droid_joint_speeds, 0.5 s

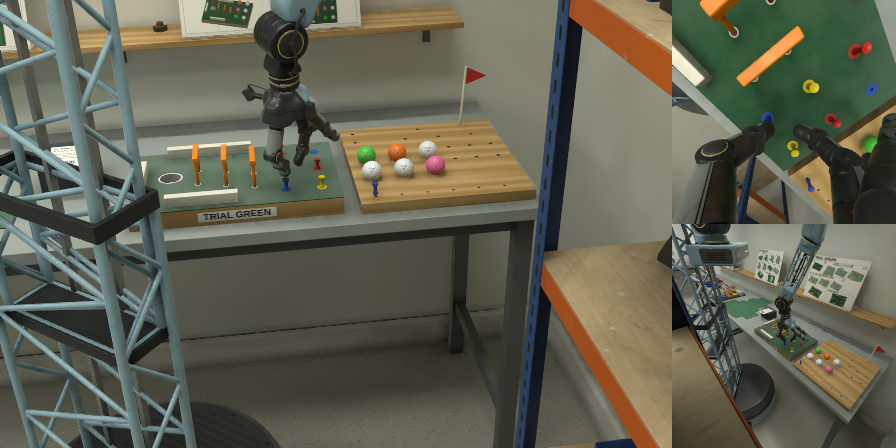R joints 26 77 8 128 4 -28 -27, 424 -85 73, 11 6 -99, 99 -2 10, 23, tips 0 -24 176, 30 124 158, 0 22 178, -30 119 162. Torso joints 894. Base. Camera -860 -1033 832, 73 48 -50, 53 -85 -3

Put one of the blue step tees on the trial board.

[-0.01, 0.03, 0.00, -0.04, 0.00, 0.02, 0.00, 0.84, 0.000, 0.000, 0.000, 0.000, 0.000, 0.000, 0.000, 0.000, 0.000, 0.000, -0.004, 0.004, 0.000, 0.000, 0.000, 0.000]
